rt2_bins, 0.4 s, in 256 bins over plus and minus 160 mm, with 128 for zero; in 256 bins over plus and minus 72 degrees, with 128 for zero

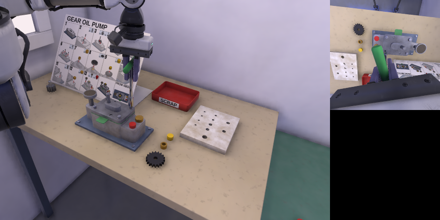R 623 17 203, -4 1 -100, -32 95 2, 16. Base. Camera 124 -336 517, 74 34 -58, 46 -88 7

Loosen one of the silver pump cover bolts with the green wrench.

0 127 128 125 128 128 128 254 128 128 128
